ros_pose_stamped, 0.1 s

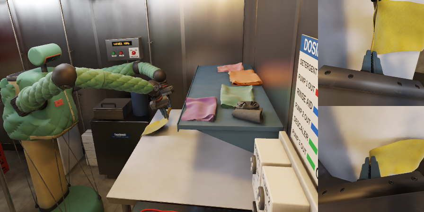R 895 4 1035, 29 22 -93, -91 -25 -34, 3. L 884 138 1053, 32 -19 -93, -93 11 -34, 3. Base. Camera 1328 -1417 1646, -30 89 -34, 95 29 -8
right_pose: {position: {x: 0.8947, y: 0.0044, z: 1.0352}, orientation: {x: -0.787, y: 0.589, z: -0.052, w: 0.176}}
right_gripper: {position: 0.0026}
left_pose: {position: {x: 0.8843, y: 0.1379, z: 1.0527}, orientation: {x: -0.644, y: 0.742, z: -0.179, w: 0.058}}
left_gripper: {position: 0.0028}
base: {forward: 0.0000, left: 0.0000, turn_left: 0.000}

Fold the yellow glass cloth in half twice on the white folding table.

right_pose: {position: {x: 0.9093, y: 0.0038, z: 1.0224}, orientation: {x: -0.788, y: 0.589, z: -0.046, w: 0.172}}
right_gripper: {position: 0.0000}
left_pose: {position: {x: 0.8976, y: 0.1388, z: 1.0401}, orientation: {x: -0.645, y: 0.742, z: -0.173, w: 0.052}}
left_gripper: {position: 0.0056}
base: {forward: -0.0002, left: 0.0000, turn_left: 0.000}
